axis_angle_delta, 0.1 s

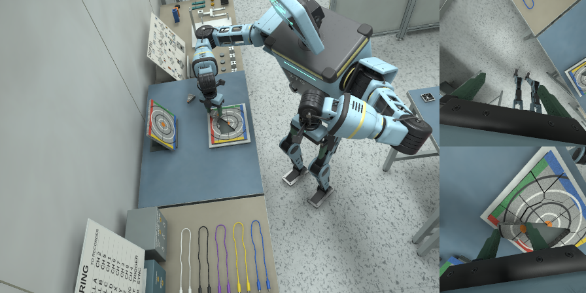R 426 -292 917, 0 0 -100, -36 93 0, 54. L 418 271 1172, -1 0 -100, 0 -100 0, 110. Base. Camera 985 688 2158, -29 -52 -80, -75 64 -15

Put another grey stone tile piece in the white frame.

right position: 0.1 0.4 0.0; rotation: -0.03 -0.06 -1.00 0.4; gripper: 4.5
left position: 0.0 0.0 0.0
